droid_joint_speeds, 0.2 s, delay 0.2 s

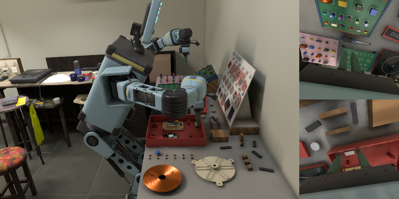R joints 122 47 -95 121 90 -87 73, 435 -190 49, 0 0 -100, 0 -100 0, 46. L joints 131 74 -77 117 104 -109 44, 408 379 197, -1 0 -100, -2 -100 0, 12. Torso joints 359. Base. Camera 317 -1349 673, -10 91 -39, 99 8 -7

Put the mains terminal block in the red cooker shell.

[-0.09, -0.08, 0.00, -0.28, 0.24, -0.07, -0.20, 0.59, 0.00, 0.00, 0.00, 0.01, 0.00, 0.00, 0.01, 0.89, 0.000, 0.000, 0.000, 0.00]
